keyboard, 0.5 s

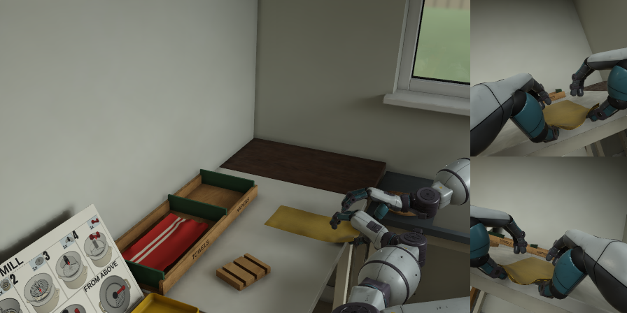R 419 922 1576, -76 65 -7, -64 -71 30, 53, tips 22 20 153, 30 94 155, 6 92 154. L 375 923 1483, -42 65 63, 64 71 -31, 54, tips 22 -18 153, 30 -94 155, 6 -92 154. Base. Camera 1803, 1 41 91, 100 -1 0

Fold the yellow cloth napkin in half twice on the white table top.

R> d4 f5 s2 x17 thumb 0 6 0 index 0 -10 0 middle 0 -8 0 L> d5 f5 s2 x18 thumb 0 -7 0 index 0 10 0 middle 0 8 0
